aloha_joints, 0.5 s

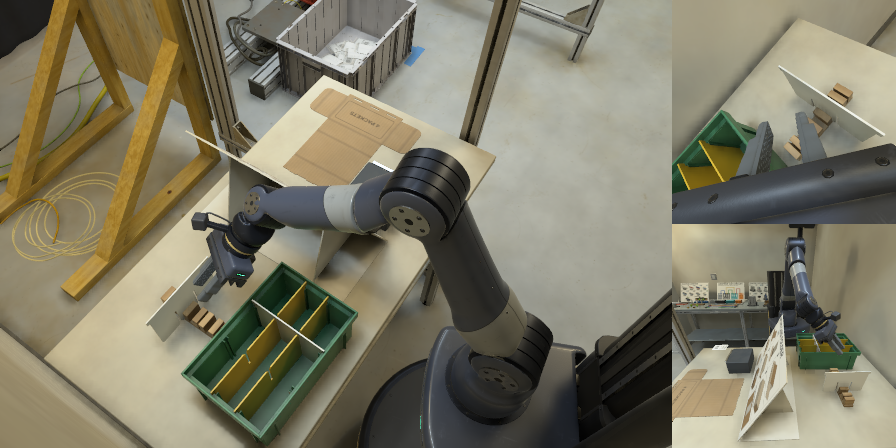R joints 18 37 86 57 45 95, 620 -46 180, 55 44 -71, 52 -84 -12, 28. Torso joints 485. Base. Camera 279 384 1143, 10 -54 -84, -98 -18 -1
[0.319, 0.648, 1.502, 0.987, 0.783, 1.658, 0.26, 0.485, 0.000, 0.000, 0.000]

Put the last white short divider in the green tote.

[0.361, 0.857, 1.181, 0.978, 1.106, 1.426, 0.26, 0.485, 0.000, 0.000, 0.000]
